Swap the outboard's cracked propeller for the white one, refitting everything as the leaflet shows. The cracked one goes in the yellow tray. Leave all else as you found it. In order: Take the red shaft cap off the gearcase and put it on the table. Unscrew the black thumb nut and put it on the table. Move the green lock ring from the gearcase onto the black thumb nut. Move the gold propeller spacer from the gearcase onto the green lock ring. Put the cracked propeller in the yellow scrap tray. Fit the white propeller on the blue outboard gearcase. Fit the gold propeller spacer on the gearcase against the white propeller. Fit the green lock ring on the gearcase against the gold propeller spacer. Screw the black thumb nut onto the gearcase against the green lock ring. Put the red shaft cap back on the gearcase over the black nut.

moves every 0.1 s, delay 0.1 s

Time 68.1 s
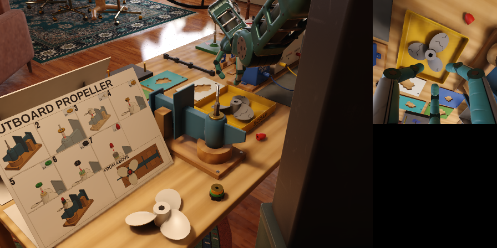C533 R539627522501600500423501437053t500465652i530517652m470518652e543574447

R479449493500513500500
R481454493499512500500
R484462495499510500500
R489474497499508500500
R494486499
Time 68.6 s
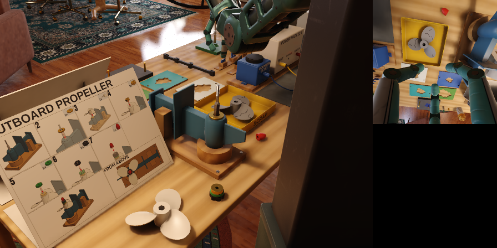C533 R529603518500600501411501455053t500465652i530517652m470518652e535567452

R497494500
hold
hold
hold
B499500502
B493500511
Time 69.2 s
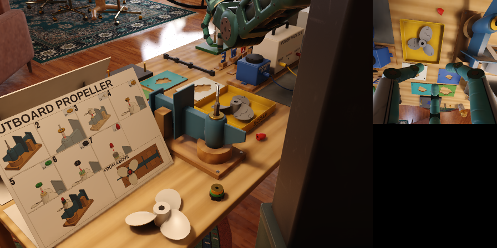C533 R527599518500600500409500458053t500465652i530517652m470518652e534565453

B481500526
R499499497 B469499542
R498497494 B460498552
B455498560
B453498563
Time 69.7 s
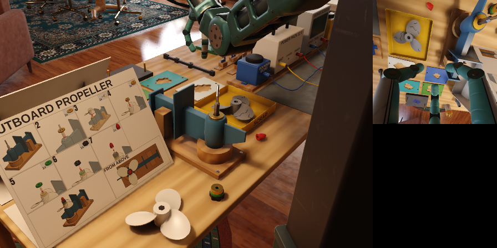C533 R511599502500600499415500447053t500465652i530517652m470518652e526565438

B455498562
B461498556
B470499543
B482500525
R500501503
